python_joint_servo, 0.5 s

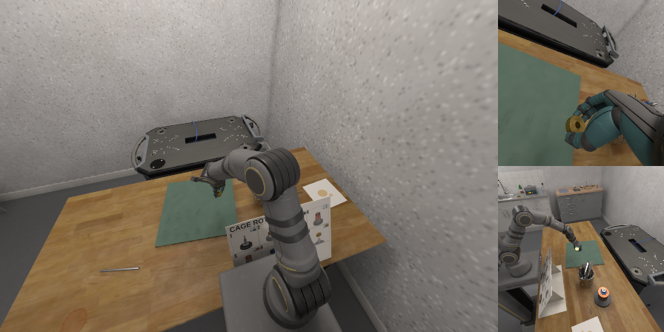R joints -5 30 17 106 -44 36 92, 500 133 175, -14 23 -96, 79 -57 -25, 24, tips 13 20 104, 21 57 105, 5 57 105. Torso joints 591. Base. Camera 17 135 816, 67 -21 -71, -30 -95 0
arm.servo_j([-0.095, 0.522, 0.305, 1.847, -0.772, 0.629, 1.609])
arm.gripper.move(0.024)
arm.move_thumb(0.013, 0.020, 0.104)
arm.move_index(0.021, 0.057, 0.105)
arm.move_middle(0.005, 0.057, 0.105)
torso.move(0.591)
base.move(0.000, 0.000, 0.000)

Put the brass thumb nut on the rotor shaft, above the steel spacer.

arm.servo_j([0.436, 0.610, 0.696, 1.519, -0.354, 0.829, 0.692])
arm.gripper.move(0.009)
arm.move_thumb(0.014, 0.040, 0.098)
arm.move_index(0.019, 0.047, 0.102)
arm.move_middle(0.005, 0.048, 0.101)
